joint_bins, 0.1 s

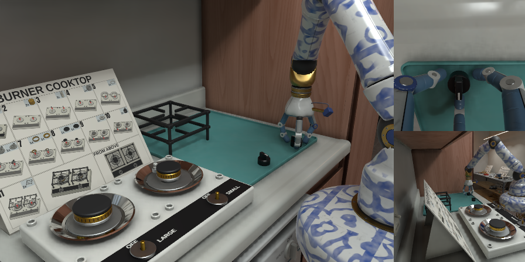R joints 19 35 -26 106 22 43 -116, 409 -291 23, 0 0 -100, 52 85 0, 47, tips 0 -32 147, 27 16 147, -27 16 146. Torso joints 582. Base. Camera -45 715 472, 61 -71 -36, -76 -65 -2

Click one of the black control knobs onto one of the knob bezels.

128 128 128 128 128 128 128 69 128 128 128 128 128 128 128 128 128 128 128 128 128
